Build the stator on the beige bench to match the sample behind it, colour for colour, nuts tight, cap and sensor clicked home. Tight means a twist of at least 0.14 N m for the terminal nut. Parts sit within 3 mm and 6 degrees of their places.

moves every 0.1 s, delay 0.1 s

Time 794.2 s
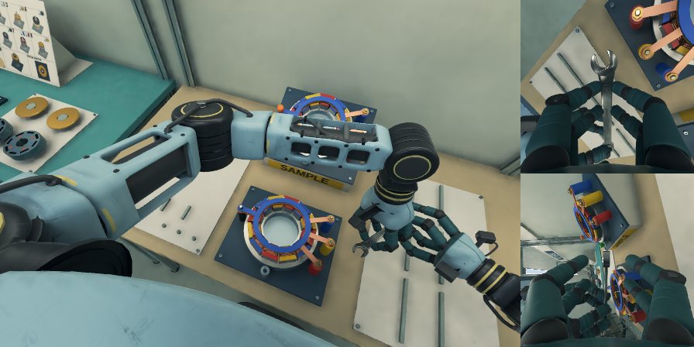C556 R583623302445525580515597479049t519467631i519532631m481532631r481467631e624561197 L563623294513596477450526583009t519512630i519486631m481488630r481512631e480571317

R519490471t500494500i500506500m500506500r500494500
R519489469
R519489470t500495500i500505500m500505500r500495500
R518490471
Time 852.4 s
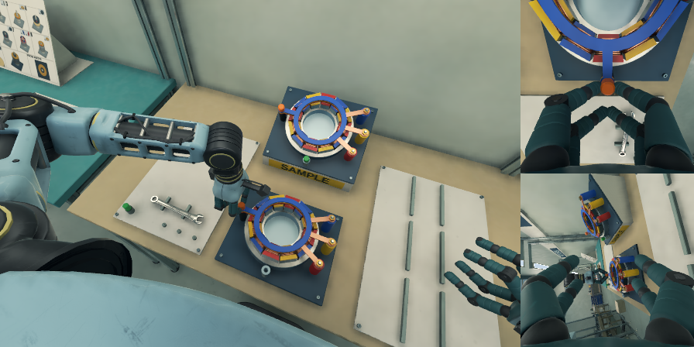C556 R599615280445525580515597480069t519457631i519543631m481542631r481458631e623538191 L487639322500600501462501408012t518514630i519486630m481495628r481506628e412566316

L500498499t500493498i500511496m500502499r500497499
L500497499t500494498i500510496m500502499r500498499
L500496499m500502499
L500496499i500509497m500501500r500499500
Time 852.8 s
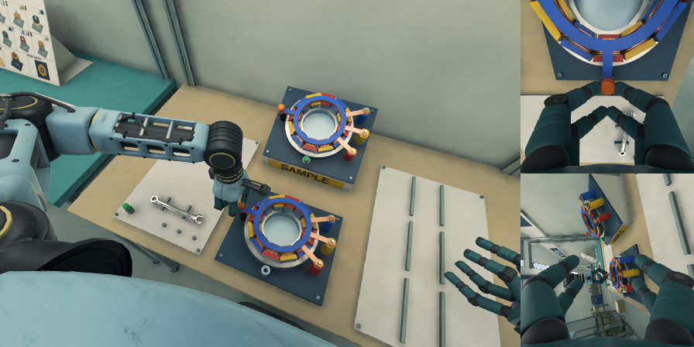C556 R599615280445525580515597479069t519457631i519543631m481542631r481458631e622538191 L487638322499600501462501408013t518515631i519486631m481494628r481507628e412565315

L500496499
Lt501494498r500499500
hold
Li499508497m500501500
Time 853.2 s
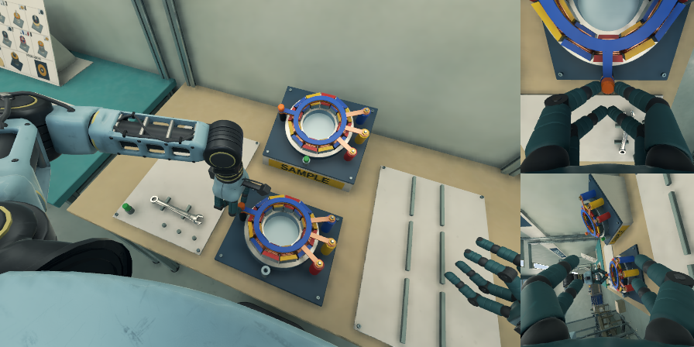C556 R599615280445525580515597479069t519457631i519543631m481542631r481458631e622538191 L487638322499600501462500408013t519515631i519486631m481493629r481507629e413565315

Lt500495499m500500499r500501500
Li499507497m500499500
Lt500496499
Lt500497499i500504499
Lt500499499i500501499
L499499499t500501500i500499500r500501500
Lt500503500i500497500m500497500r500503500
L499499499t500505500i500495500m500495500r500505500
L499495500t500506500i500494500m500490502r500510502
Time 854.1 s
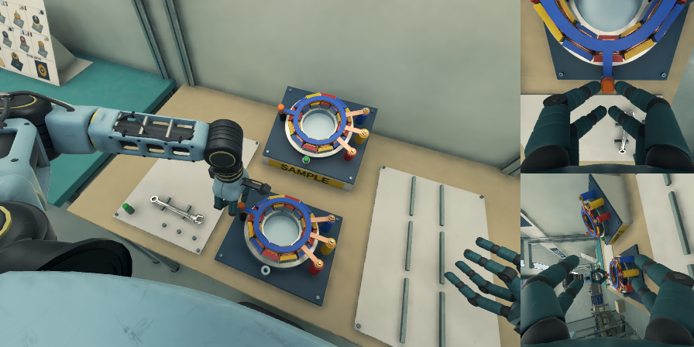C556 R599615280445525580515597480069t519457631i519543631m481542631r481458631e622538191 L487637322499600501462501408019t519519631i519483631m481490629r481510629e412565316

L498490500t500503500m500490502r500510502
L495485500500502500500m500491502
L493484500500504500500r500505501
L493487500
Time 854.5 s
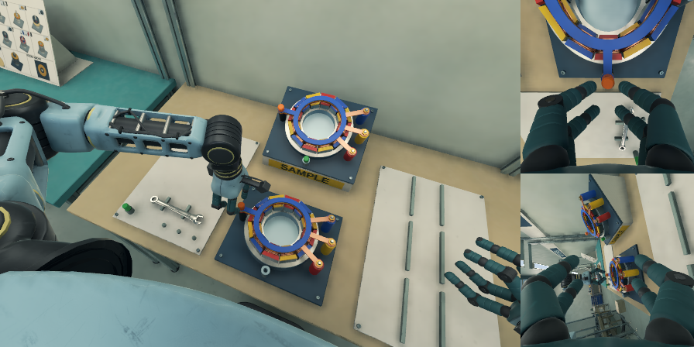C556 R599615280445525580515597480069t519457631i519543631m481542631r481458631e622538191 L486634322499600501461501408027t519522631i519479631m481481631r481519631e412564315

hold
Lm500499500
hold
hold
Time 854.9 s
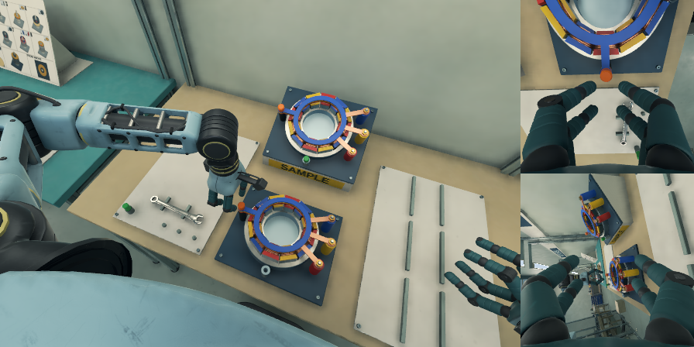C556 R599615280445525580515597480069t519457631i519543631m481542631r481458631e622538191 L485632323499600501459500409027t519522631i519478631m481479631r481521631e410563315

L489498501500506500500
L479496502500512500500
L470495503500518500500
L465496503500520500500
L461498502500522500500
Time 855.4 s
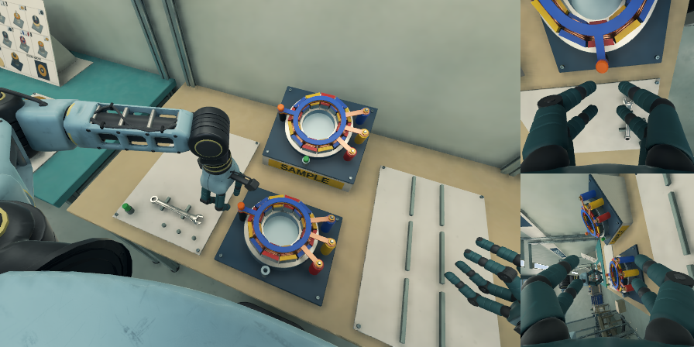C556 R599615280445525580515597480069t519457631i519543631m481542631r481458631e622538191 L479631323499600501448501415027t519522631i519478631m481479631r481521631e404560310

L458501501500523500500
L455503499500524500500
L453504496500524500500
L449505494500525500500
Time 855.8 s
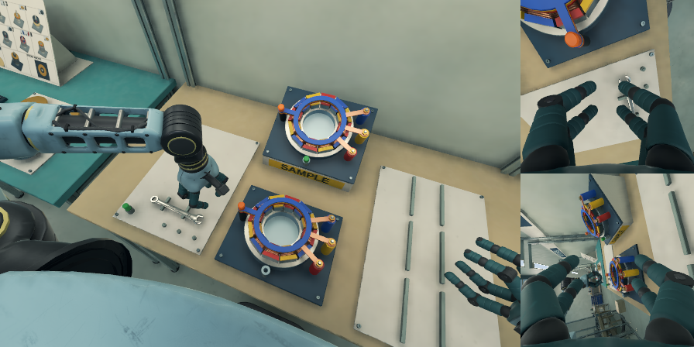C556 R599615280445525580515597480069t519457631i519543631m481542631r481458631e622538191 L466631324500600501428501430027t519522631i519478631m481479631r481521631e394555300

L447505492500526501500
L446505490500526501500
L446505489500526501500
L447506489500526500500e484480455
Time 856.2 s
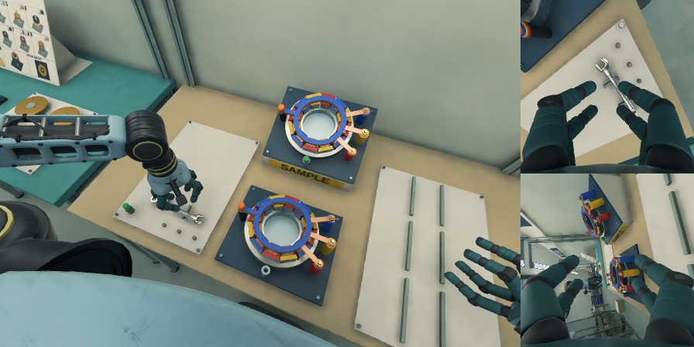C556 R599615280445525580515597480069t519457631i519543631m481542631r481458631e623538191 L451633322500600501412501453027t519522631i519478631m481479631r481521631e386549286

L448507490500525500500e487482456
L450508493500524500500
L452509495500523501500
L457509497500521501500
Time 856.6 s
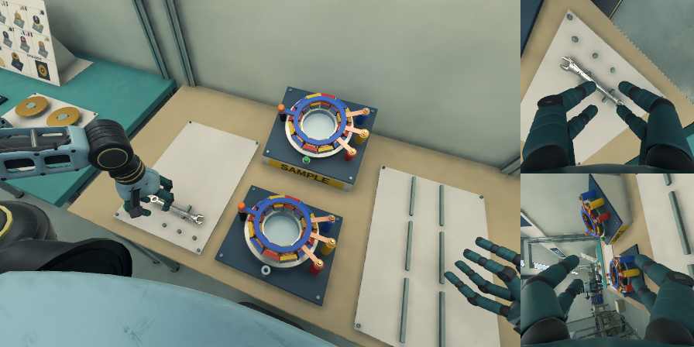C556 R599615280445525580515597480069t519457631i519543631m481542631r481458631e623539192 L435635319501600501403501478027t519522631i519478631m481479631r481521631e383543274

L461509499500520501500
L465509501500519501500
L468510502500518501500
L470510501500517500500
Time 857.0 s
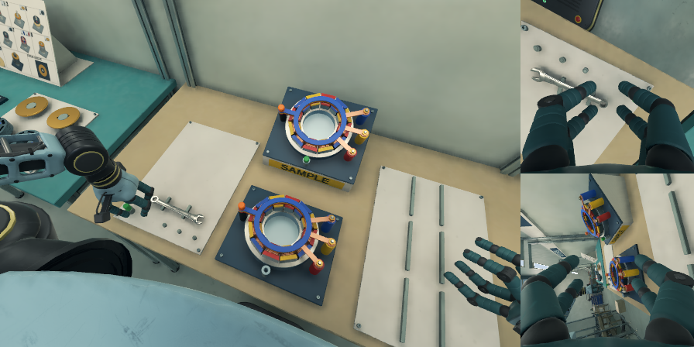C556 R599615280445525580515597480069t519457631i519543631m481542631r481458631e623539192 L424638319501600501400501497027t519522631i519478631m481479631r481521631e382541269

L472510501500515500500
L474511502500514500500
L477511503500514500500
L481510504500512501500
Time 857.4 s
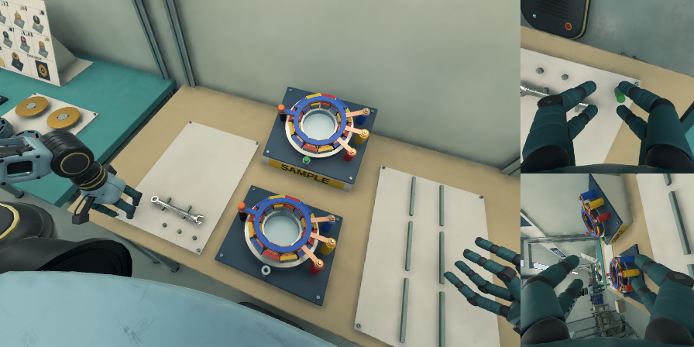C556 R599615280445525580515597480069t519457631i519543631m481542631r481458631e623539192 L415641320501600500401501514027t519522631i519478631m481479631r481521631e382539268

L484508504500509501500
L490505503500506501500
hold
hold
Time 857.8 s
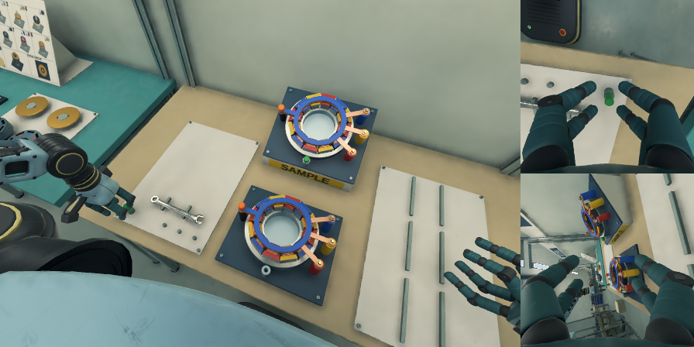C556 R599615280445525580515597480069t519457631i519543631m481542631r481458631e623539191 L410644321501600500403501526027t519522631i519478631m481479631r481521631e382540269

hold
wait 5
L501500500
hold
hold
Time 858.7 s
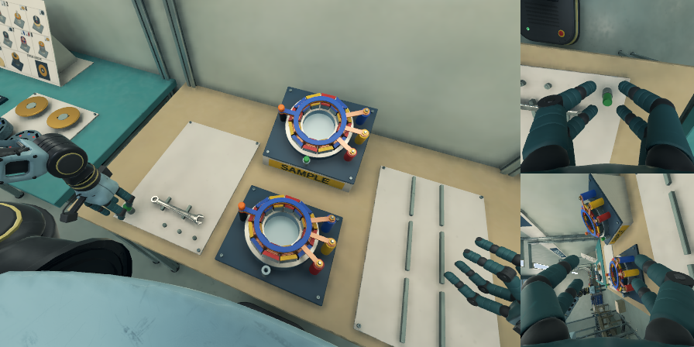C556 R599615280445525580515597480069t519457631i519543631m481542631r481458631e623539191 L409645321500600500404500527027t519522631i519478631m481479631r481521631e382540269

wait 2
L499502499
L499504499
L499508498
L499510498
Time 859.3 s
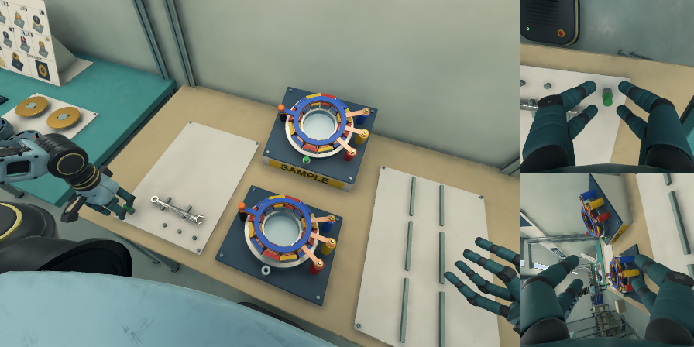C556 R599615280445525580515597480069t519457631i519543631m481542631r481458631e623539192 L409645321500600500404500527027t519522631i519478631m481479631r481521631e382540270

L500511498
L499511499t500498500i500502500r500499500
L499509499t500495498i500507498m500506498r500494498
L500507500t500499500i500501500m500500501r500499500
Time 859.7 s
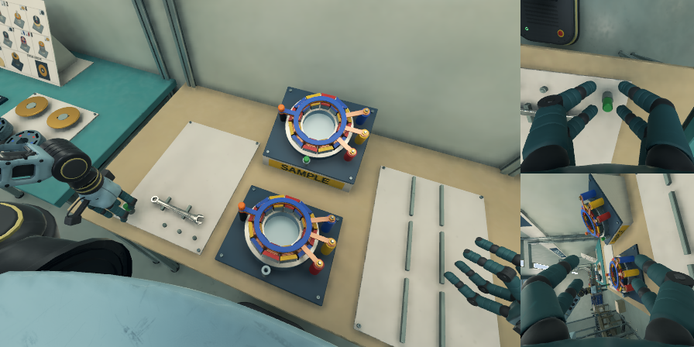C556 R599615280445525580515597480069t519457631i519543631m481542631r481458631e623539191 L409649321500600500404500527026t519521631i519479631m481479631r481521631e383541272

L500505499i500501500m500501500
Lt500501501m500499501
Li500499500
hold
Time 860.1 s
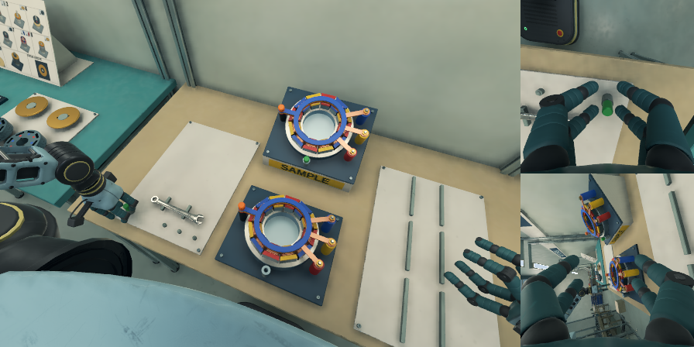C556 R599615280445525580515597480069t519457631i519543631m481542631r481458631e623539191 L409650321500600500404500527023t519520631i519481631m481480631r481519631e383542273

hold
L499501499t500497499i500503499m500503499r500498499
L499502499t500494498i500508498m500508498r500493498
Lt500495500i500504500m500505500r500496500
Lt500496501i500503501r500497501
Lt500498501i500502501m500498501r500498501
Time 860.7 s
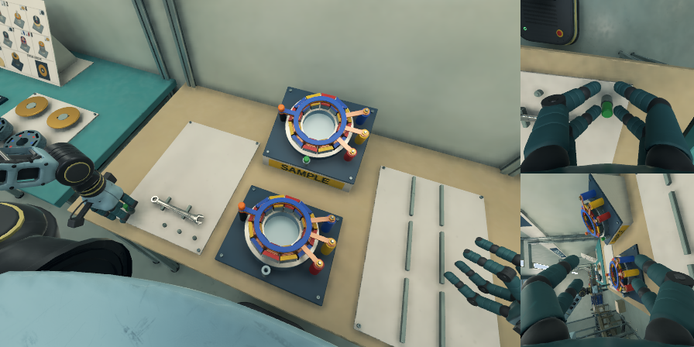C556 R599615280445525580515597480069t519457631i519543631m481542631r481458631e623539191 L409651321500600500404500527013t519515631i519485630m481485630r481516630e383542273

Lt500500499i500501499m500502499r500498499
Lt500497498i500506497m500507497r500494497
Lt500496498i500507497m500509497r500493497
Lt500495499i500507498m500510497r500492498
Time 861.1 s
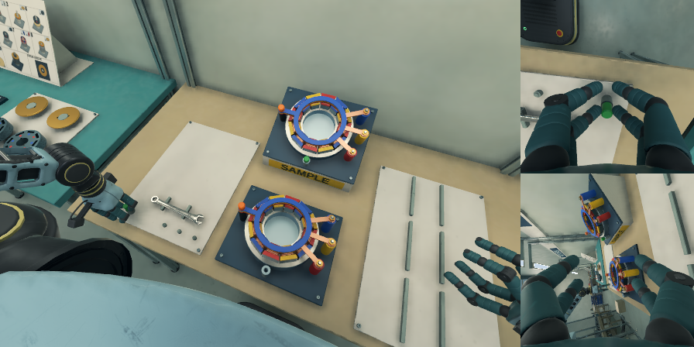C556 R599615280445525580515597480069t519457631i519543631m481542631r481458631e623539191 L409651321500600500404500527008t519512630i519488629m481486630r481514630e383542273

Lt500497499m500509497
hold
Lr500492497
hold
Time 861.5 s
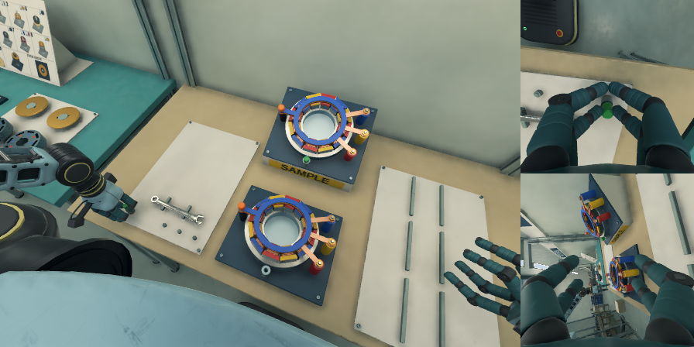C556 R599615280445525580515597480069t519457631i519543631m481542631r481458631e623539191 L409651321500600500404500527000t519509629i519494628m481487630r481514631e383542273

hold
L500498499
L500496499
L500493499
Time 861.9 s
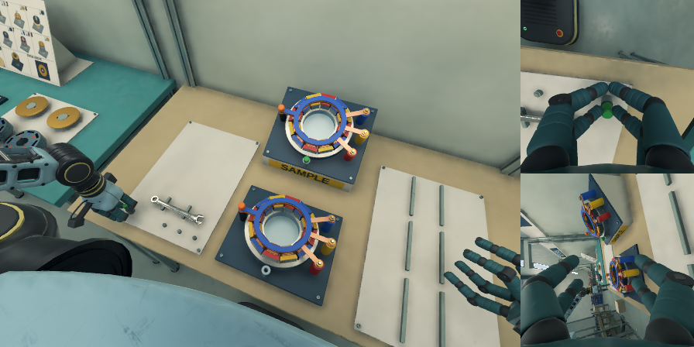C556 R599615280445525580515597480069t519457631i519543631m481542631r481458631e623539191 L409651321500600500404500527000t519509629i519494628m481487630r481514630e383542273

L500491499e499499492
L500489499
L500488500
L500487500
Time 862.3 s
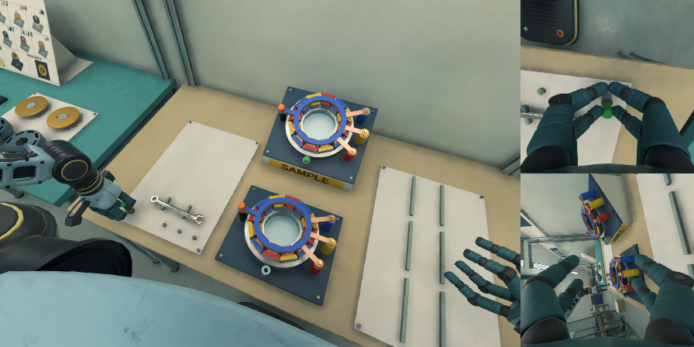C556 R599615280445525580515597479069t519457631i519543631m481542631r481458631e623538191 L409648321500600500404500527000t519509629i519494628m481487630r481514630e383540270

L499487500
L500488499
L500491499
L500494499
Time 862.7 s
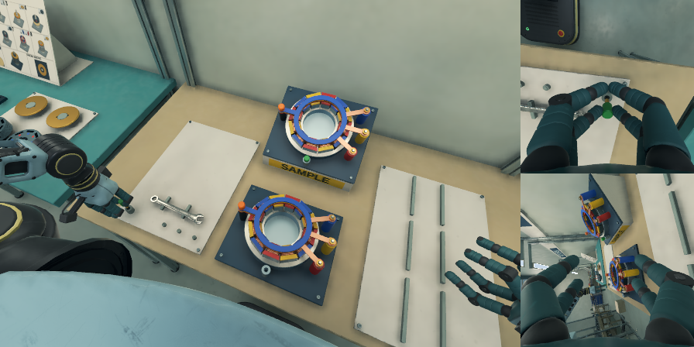C556 R599615280445525580515597480069t519457631i519543631m481542631r481458631e623538191 L409644321500600500404500527000t519509629i519494628m481487630r481514630e382539268

hold
hold
hold
L506497501
L512494502
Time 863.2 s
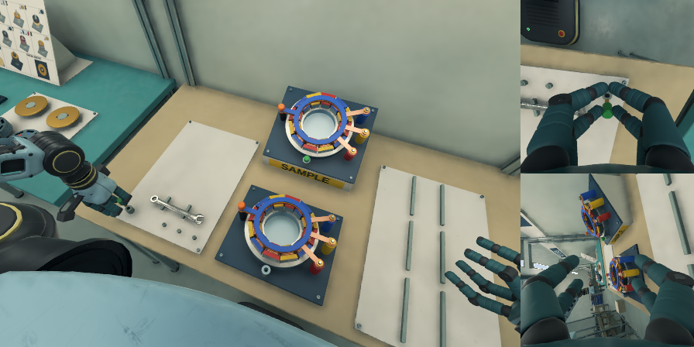C556 R599615280445525580515597480069t519457631i519543631m481542631r481458631e623538191 L409643321500600500404500527000t519509629i519494628m481487630r481514630e382539268

L520491503
L525491503
L532492503
L539493504
